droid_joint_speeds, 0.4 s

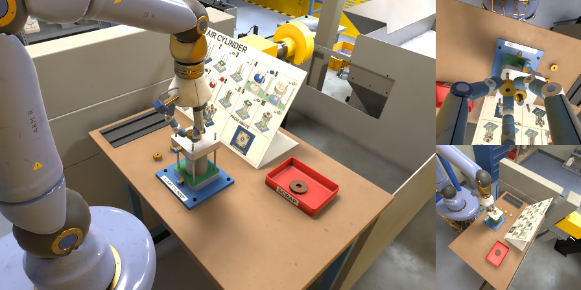R joints 2 -2 7 117 1 66 -64, 391 31 201, 0 0 -100, 36 93 0, 20, tips 0 -19 146, 15 8 145, -17 10 146. Torso joints 503. Base. Camera 1 -407 646, 57 52 -64, 69 -72 3

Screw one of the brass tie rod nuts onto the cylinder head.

[0.00, 0.03, 0.00, 0.06, 0.00, -0.09, 0.00, 0.96, 0.000, 0.000, 0.000, 0.000, 0.000, 0.000, 0.000, 0.000, 0.000, 0.000, 0.000, 0.000, 0.000]
